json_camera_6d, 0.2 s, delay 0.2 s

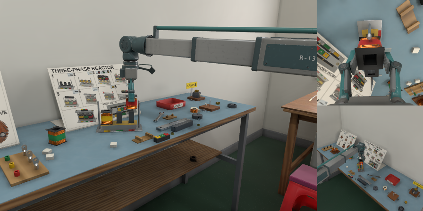R -122 -36 1037, -2 97 26, 14 26 -96, 49. Base. Camera 384, 1 -97 -26
{"arm": {"position": [-0.122, -0.036, 1.037], "rotation": [0.990, -0.021, 0.141, 0.141, 0.258, -0.956], "gripper": 0.049}, "base": [0.000, 0.000, 0.000]}

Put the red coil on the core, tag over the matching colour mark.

{"arm": {"position": [-0.122, -0.029, 1.039], "rotation": [0.990, -0.024, 0.141, 0.142, 0.259, -0.955], "gripper": 0.037}, "base": [0.000, 0.000, 0.000]}
